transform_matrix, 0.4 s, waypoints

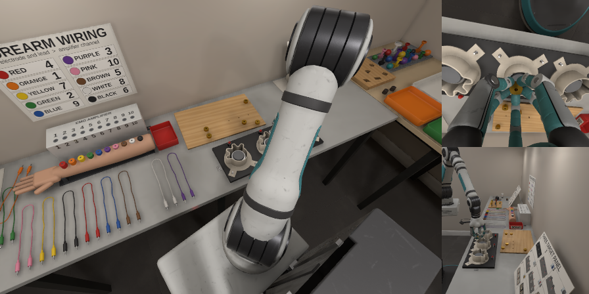R 316 -407 102, 9 6 -99, 83 55 11, 19, tips 0 -17 147, 17 -5 147, 11 15 147, -10 14 146, -15 -5 146. Base. Head -37 54. Camera 0 140 816, 47 -36 -81, -60 -80 0
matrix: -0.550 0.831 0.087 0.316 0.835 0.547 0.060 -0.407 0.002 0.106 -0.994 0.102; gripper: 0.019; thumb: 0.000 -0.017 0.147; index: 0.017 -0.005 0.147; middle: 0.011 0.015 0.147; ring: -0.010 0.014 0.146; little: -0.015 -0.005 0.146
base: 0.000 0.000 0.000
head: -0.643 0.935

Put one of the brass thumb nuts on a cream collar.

matrix: -0.550 0.831 0.086 0.317 0.835 0.547 0.057 -0.406 0.000 0.104 -0.995 0.103; gripper: 0.004; thumb: 0.001 -0.005 0.140; index: 0.001 -0.001 0.138; middle: 0.003 -0.001 0.137; ring: -0.002 0.002 0.139; little: -0.003 0.001 0.139
base: -0.014 -0.038 0.000
head: -0.640 0.933
